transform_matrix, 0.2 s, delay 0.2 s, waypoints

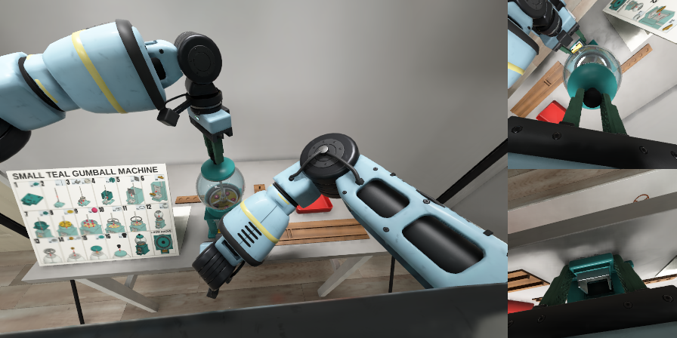R 370 63 19, 57 0 -82, 1 100 0, 64. L 463 62 315, 0 0 -100, 82 57 0, 26. Base. Camera 114 -7 576, 74 -6 -67, -8 -100 0
right matrix: -0.819 0.007 0.574 0.370 0.006 1.000 -0.003 0.063 -0.574 0.001 -0.819 0.019; gripper: 0.064
left matrix: -0.565 0.825 0.002 0.463 0.825 0.565 0.001 0.062 0.000 0.003 -1.000 0.315; gripper: 0.026
base: 0.000 0.000 0.000

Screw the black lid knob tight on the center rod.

right matrix: -0.821 0.006 0.571 0.369 0.006 1.000 -0.002 0.064 -0.571 0.002 -0.821 0.018; gripper: 0.052
left matrix: 0.219 0.976 0.002 0.463 0.976 -0.219 -0.001 0.063 0.000 0.002 -1.000 0.314; gripper: 0.014
